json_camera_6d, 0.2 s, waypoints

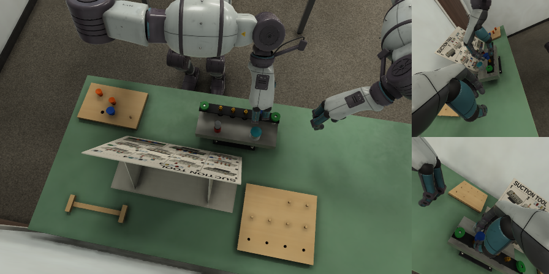R 171 -88 906, 8 32 95, -18 94 -30, 18, tips 21 37 153, 34 75 154, 9 75 154. L 372 -52 881, 4 36 93, 97 -23 5, 29, tips 21 -33 153, 33 -82 155, 9 -83 154. Base. Camera 1772, -3 -36 -93
{"right": {"position": [0.171, -0.088, 0.906], "rotation": [0.980, 0.150, -0.129, -0.183, 0.936, -0.300], "gripper": 0.018, "thumb": [0.021, 0.037, 0.153], "index": [0.034, 0.075, 0.154], "middle": [0.009, 0.075, 0.154]}, "left": {"position": [0.372, -0.052, 0.881], "rotation": [-0.238, -0.904, 0.356, 0.971, -0.234, 0.054], "gripper": 0.029, "thumb": [0.021, -0.033, 0.153], "index": [0.033, -0.082, 0.155], "middle": [0.009, -0.083, 0.154]}, "base": [0.000, 0.000, 0.000]}

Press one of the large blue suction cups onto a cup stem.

{"right": {"position": [0.171, -0.087, 0.908], "rotation": [0.980, 0.150, -0.129, -0.183, 0.936, -0.300], "gripper": 0.003, "thumb": [0.023, 0.061, 0.145], "index": [0.032, 0.062, 0.150], "middle": [0.008, 0.063, 0.149]}, "left": {"position": [0.372, -0.052, 0.881], "rotation": [-0.238, -0.904, 0.356, 0.971, -0.234, 0.054], "gripper": 0.029, "thumb": [0.022, -0.033, 0.153], "index": [0.033, -0.082, 0.155], "middle": [0.009, -0.083, 0.154]}, "base": [0.000, 0.000, 0.000]}
